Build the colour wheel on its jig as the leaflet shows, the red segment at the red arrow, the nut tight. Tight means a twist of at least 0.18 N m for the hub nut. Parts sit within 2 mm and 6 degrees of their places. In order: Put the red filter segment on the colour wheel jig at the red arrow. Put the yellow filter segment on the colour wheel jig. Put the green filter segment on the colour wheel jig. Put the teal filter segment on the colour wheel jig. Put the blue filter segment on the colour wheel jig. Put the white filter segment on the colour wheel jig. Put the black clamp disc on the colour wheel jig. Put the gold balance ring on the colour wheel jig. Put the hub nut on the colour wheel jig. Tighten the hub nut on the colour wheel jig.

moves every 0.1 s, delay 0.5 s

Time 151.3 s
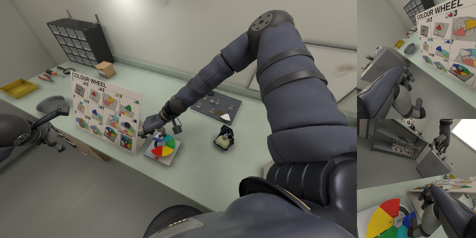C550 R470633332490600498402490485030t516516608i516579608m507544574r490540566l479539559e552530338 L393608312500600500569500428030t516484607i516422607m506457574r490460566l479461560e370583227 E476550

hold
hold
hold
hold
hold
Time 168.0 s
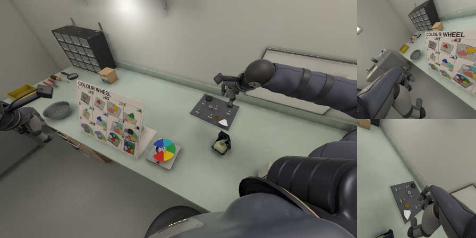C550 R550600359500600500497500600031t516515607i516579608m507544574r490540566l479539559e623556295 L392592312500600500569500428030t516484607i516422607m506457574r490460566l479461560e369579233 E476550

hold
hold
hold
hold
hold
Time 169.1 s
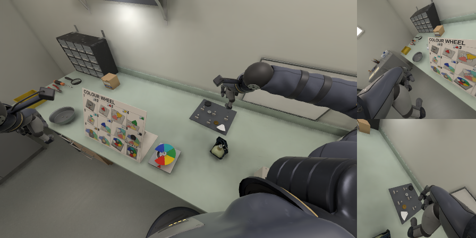C550 R550602359500600500497500600031t516515607i516579608m507544574r490540566l479539559e623555295 L392594312500600500569500428030t516484607i516422607m506457574r490460566l479461560e369578232 E476550

R502499499500501500500 B500500444
L501500500 B500500437
B500500431
B500500426
R501500500 B500500422
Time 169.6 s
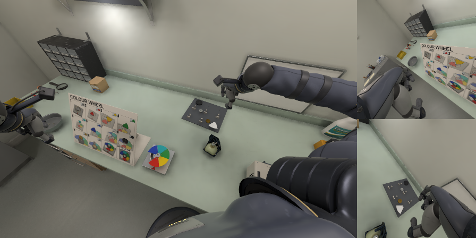C550 R551602359500600500497500600031t516515607i516579608m507544574r490540566l479539559e621555297 L393594312500600500569500428030t516484607i516422607m506457574r490460566l479461560e369578230 E476550

B500500419
L501499500 B500500419
R500500499 B500500419
B500500421
B500500423
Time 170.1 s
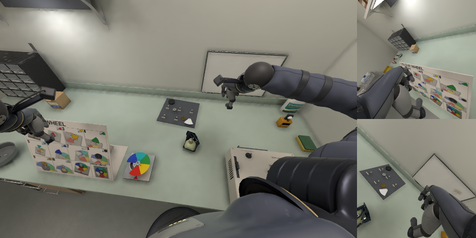C550 R551602359500600500497500600031t516515607i516579608m507544574r490540566l479539559e621555298 L393594313500600500569500428030t516484607i516422607m506457574r490460566l479461560e369578229 E476550

B500500428
B500500434
B500500441
L499500499 B500500448
B500500457
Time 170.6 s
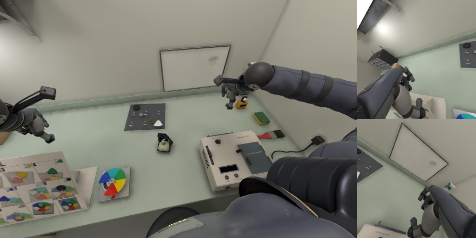C550 R551602359500600500497500600031t516515607i516579608m507544574r490540566l479539559e623555295 L393594313500600500569500428030t516484607i516422607m506457574r490460566l479461560e369578233 E476550

R499500500 B500500466
L499500499 B500500477
R498500500 B500500487
R498499500 L498500498
R498499500
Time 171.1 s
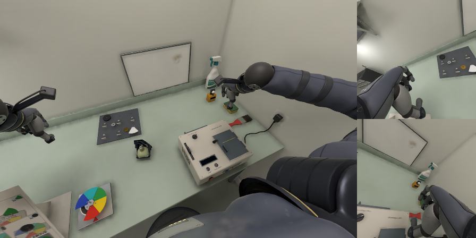C550 R551602359500600500497500600031t516515607i516579608m507544574r490540566l479539559e621555296 L393594313500600500569500428030t516484607i516422607m506457574r490460566l479461560e369578231 E476550

hold
L500500500
hold
hold
E507501
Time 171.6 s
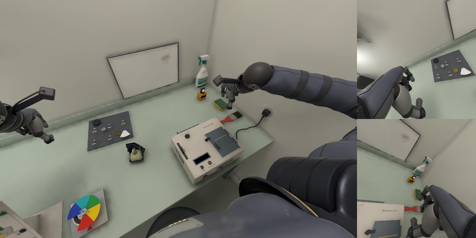C550 R550602359500600500497500600031t516515607i516579608m507544574r490540566l479539559e623555295 L392594312500600500569500428030t516484607i516422607m506457574r490460566l479461560e369578232 E476550

E528501
E560503
E594504
E620505
E631505
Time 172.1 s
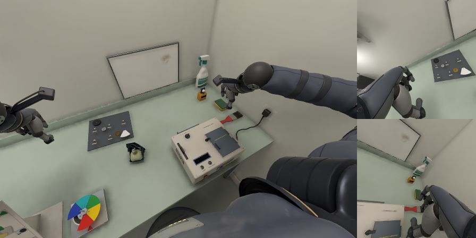C550 R550602359500600500497500600031t516515607i516579608m507544574r490540566l479539559e622554295 L393594312500600500569500428030t516484607i516422607m506457574r490460566l479461560e369578232 E476550

E627505
E606504
E572503
hold
hold
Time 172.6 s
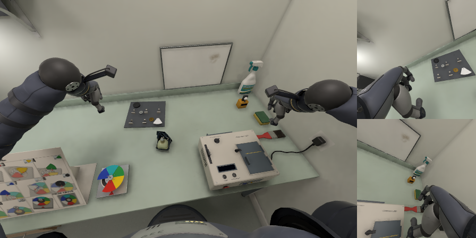C551 R597601328500600500537500593031t516515607i516579608m507544574r490540566l479539559e638554241 L433593348500600500535500406030t516484607i516422607m506457574r490460566l479461560e380578284 E499551

hold
hold
hold
hold
L501499500
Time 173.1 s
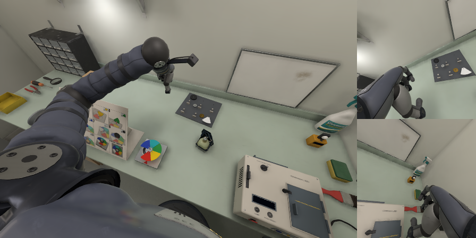C552 R629601276500600500574500567031t516515607i516579608m507544574r490540566l479539559e628554180 L491593365500600500490500400030t516484607i516422607m506457574r490460566l479461560e415578331 E525552

L510496502
L521494505
L536494509
L547495512
L552497513
L552500514
L551505514
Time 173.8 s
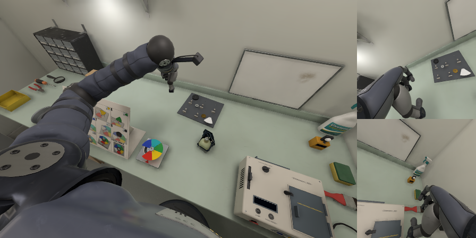C552 R630601275500600500575499566031t516515607i516579608m507544574r490540566l479539559e628554178 L496592366500600500489500401030t516484607i516422607m506457574r490460566l479461560e419578333 E526552

L550511514
L544521512
L538530510e528506496
L531540507e521511494
L525545506
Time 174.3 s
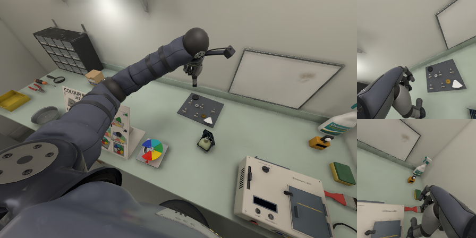C552 R630601275500600500575500566031t516515607i516579608m507544574r490540566l479539559e627554178 L520591373500600500489500401030t516484607i516422607m506457574r490460566l479461560e442577339 E526552

L519550505
L514552504
L510554502
L507554501
L504555501e502519490
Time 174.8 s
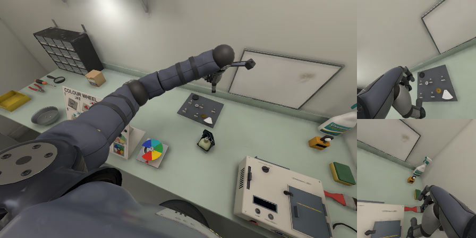C552 R630601275500600500575500566031t516515607i516579608m507544574r490540566l479539559e627554178 L541606378499600500489500401030t516484607i516422607m506457574r490460566l479461560e461579339 E526552

L502554501500501499500e502518490
L502552501e504517489
L501549501e506516488
L500544501501500500500e506514489
L499538501e506512490
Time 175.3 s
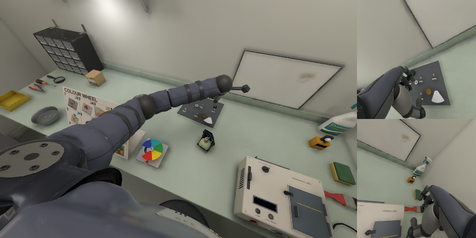C552 R630601275500600500575500566031t516515607i516579608m507544574r490540566l479539559e627554178 L548630379499600500489500401030t516484607i516422607m506457574r490460566l479461560e467590333 E526552

L498530500e505509492
L498523499e504506494
L499515500
L500509500
hold
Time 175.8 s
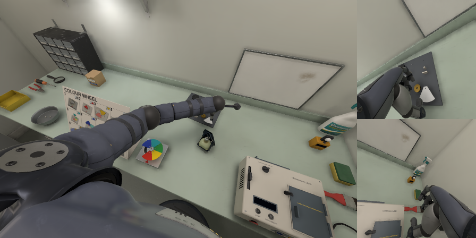C552 R630601275500600500575500566031t516515607i516579608m507544574r490540566l479539559e628554178 L549657380500600500488500401030t516484607i516422607m506457574r490460566l479461560e470598327 E526552

L500501500
hold
hold
hold
Lt499502502i499499502
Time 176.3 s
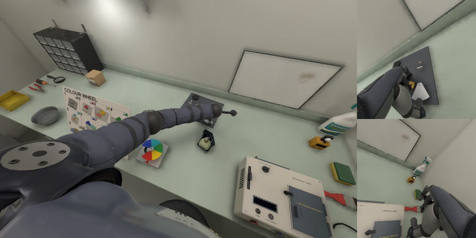C552 R630601275500600500575500566031t516515607i516579608m507544574r490540566l479539559e627554178 L549668380500600500488500401030t516484607i516422607m506457574r490460566l479461560e473601324 E526552

L501500500
L501504500
L500507500
L499509500
L500508500
L501506499
L501503499
L501501500
hold
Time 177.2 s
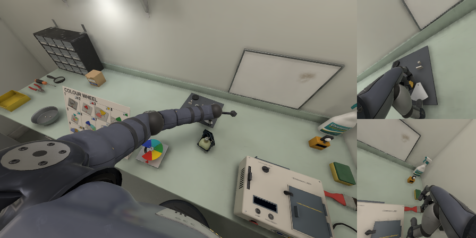C552 R630601275500600500575500566031t516515607i516579608m507544574r490540566l479539559e628554178 L549670380500600500488500401032t515486609i515420609m506457574r490460566l479461560e474602323 E526552

hold
hold
hold
hold
hold
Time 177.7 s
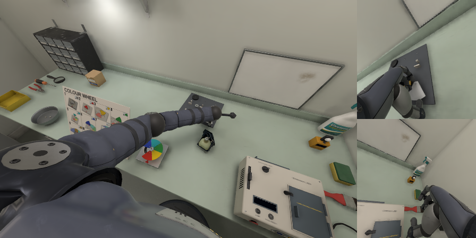C552 R630601275500600500575500566031t516515607i516579608m507544574r490540566l479539559e627554178 L549673380500600500488500401032t515486609i515420609m506457574r490460566l479461560e475602322 E526552

hold
Lt500499499
Lt500497500i500503500m500500499r500500499l500500499
Lt501497498i501503498m500500501r499500500l500501500
Lt501496498i501504498l500501500
Lt500501500m500500501r500500501
Lt500500499i500500499
Lt500497499i500502499m500500498r500500499l501499499
Lm500500497r500500497l501500497
Lt500496499i500503499m500500497
Lm500500497r500500497l500500497
Lm500500497r500500497
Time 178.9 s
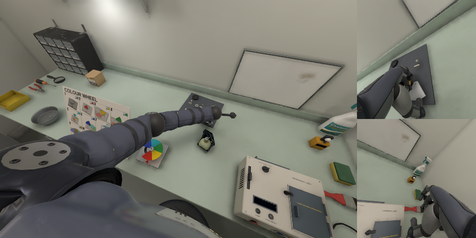C552 R630601275500600500575500566031t516515607i516579608m507544574r490540566l479539559e628554178 L549673380500600500488500401028t516483607i516424608m506457575r490460566l478462560e475602322 E526552

Lm500500497l500499498
Lm500500497r500499498
hold
Lm500499498r500499498l500499499
hold
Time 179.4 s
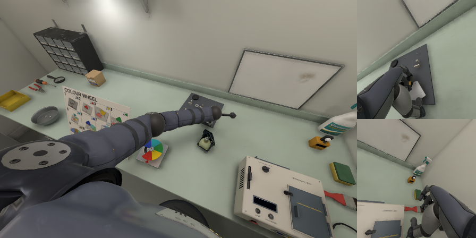C552 R630601275500600500575500566031t516515607i516579608m507544574r490540566l479539559e628554178 L549673380500600500488500401028t516483607i516424607m506457571r490460563l479461556e475602322 E526552

L500499501
L500498501
L500495501
L500493501
L500493501i500503500r500499499
L500495501t500497499l500500499
L500501501
hold
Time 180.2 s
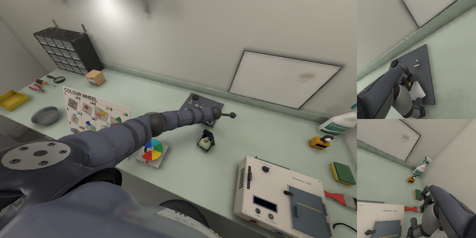C552 R630601275500600500575500566031t516515607i516579608m507544574r490540566l479539559e628554178 L549673380500600500488500401028t516483607i516424607m506456567r490459559l478459554e475602323 E526552

hold
L500500501
hold
hold
hold
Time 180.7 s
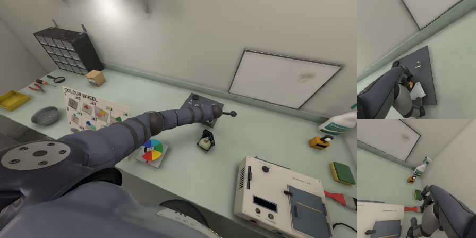C552 R630601275500600500575500566031t516515607i516579608m507544574r490540566l479539559e628554179 L549670380500600500488500401026t516482607i517427607m506456567r490458558l478459553e474602323 E526552

hold
hold
hold
hold
hold
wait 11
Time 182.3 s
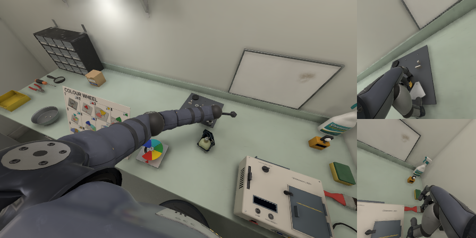C552 R630601275500600500575500566031t516515607i516579608m507544574r490540566l479539559e628554179 L549670380500600500488500401025t516481607i517427607m506456567r490458558l478459553e474602323 E526552

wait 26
L500501501r500500501l501500501
L500502501t499500500i500498500m500501503r500501503l501501502
Lt500504502i499494502m500500506r500503504l501502503
Lt500505502i499494503m500500506r500501506l500501505
Lt500505502m500500505
Lt500502501
Lr500500502l500500501
hold
hold
L501501500
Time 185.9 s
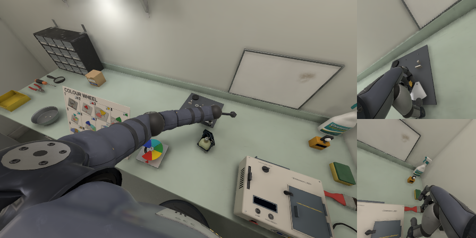C552 R630601275500600500575500566031t516515607i516579608m507544574r490540566l479539559e627554178 L549671380500600501488500401030t516484608i516422609m506456572r490460563l479461556e474602323 E526552

L500503500
L500504501
L499504500
L500503500
hold
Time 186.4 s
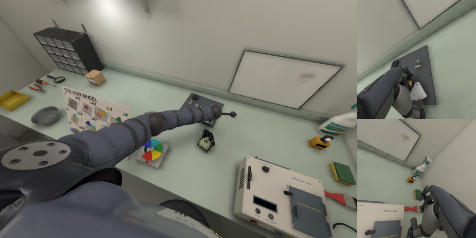C552 R630601275500600500575500566031t516515607i516579608m507544574r490540566l479539559e628554178 L549671380500600500488500401033t516486609i515421610m506456574r490460566l478461559e475602323 E526552

hold
hold
hold
hold
L499499500
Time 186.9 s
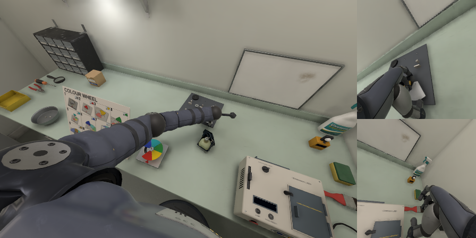C552 R630601275500600500575500566031t516515607i516579608m507544574r490540566l479539559e627554178 L549673380500600500488500401033t516486609i515421610m506456574r490460566l478461559e475603322 E526552

L500499499
L500499499
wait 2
Lt500498499i500500499
Lt500497499i500503499m500500499r500500499
Lt500497498i500503498m500500501r499500500
Lt501496498i501504498m500500501
Lm500500501
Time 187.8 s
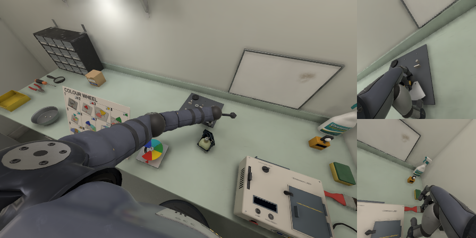C552 R630601275500600500575500566031t516515607i516579608m507544574r490540566l479539559e627554178 L549673380500600500488500401032t516486609i516421610m506456574r490460566l478461559e475603322 E526552

Lt500498499i501505499
Lt499497499i500503499m500500499r500500499
Lt499496499i500504499m500500497r501500497l501499498
Lt500496499
Lm500500497r500500497l501500497
Lm500500497r500500497l500500498
hold
Lm500500497r500499498l500500498
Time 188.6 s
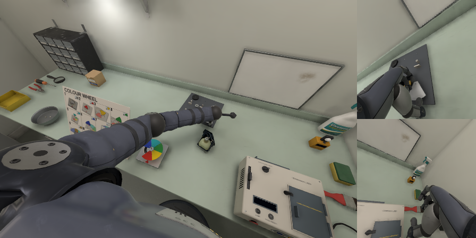C552 R630601275500600500575500566031t516515607i516579608m507544574r490540566l479539559e628554178 L549672380500600500488500401028t516483607i516424608m506456575r490460566l478461559e475603322 E526552

hold
Lm500500497r500499498l500499498
hold
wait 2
L500499500
L500498500
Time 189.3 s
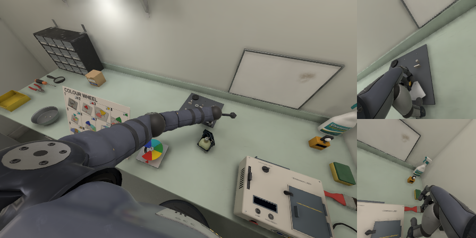C552 R630601275500600500575500566031t516515607i516579608m507544574r490540566l479539559e628554178 L549672380500600500488500401028t517483607i516424608m506456568r490459560l479460554e475603322 E526552

L500497500
L500497500
L499496500
L500496500
L500496500
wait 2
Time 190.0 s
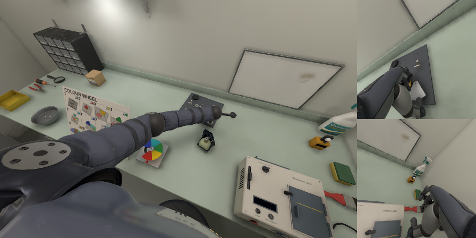C552 R630601275500600500575500566031t516515607i516579608m507544574r490540566l479539559e627554178 L549672380500600500488500401028t517483607i516424608m506456566r490459559l478459554e475603322 E526552

hold
L499488499500502499500t499495499i501505498m500499499r499499499
L496475498500504499500i501506498m500499498r499499498l500499499
L488462496500507499500l500499498
L480456493499511499500m500500498r500499498e458489517
L469458489499512499500e447488515
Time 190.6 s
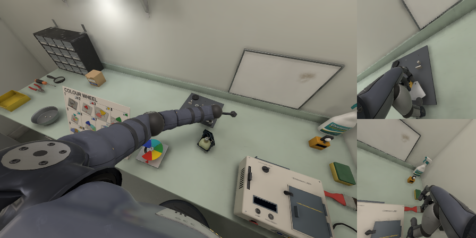C552 R630601275500600500575500566031t516515607i516579608m507544574r490540566l479539559e627554178 L549670380500600500488500401028t517482607i516424608m506456566r490459559l478459554e474602323 E526552

L460466484499512499500e441490510
L453477481499512499500e436492503
L448486480500513499500e434491496
L447494478500513499500e434489490
L448499476499512499500e437486486
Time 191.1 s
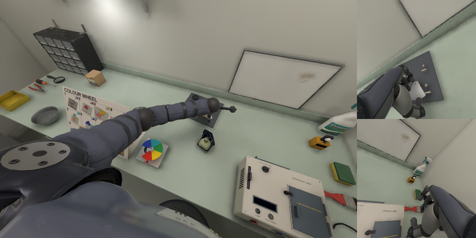C552 R630601275500600500575500566031t516515607i516579608m507544574r490540566l479539559e627554178 L546658378501600501480501402028t516482607i516424608m506455565r490458558l478458552e461600328 E526552

L449500474499512499500
L450499473499513498500
L450499472499513498500
L450499471500512499500
L452500470500512499500
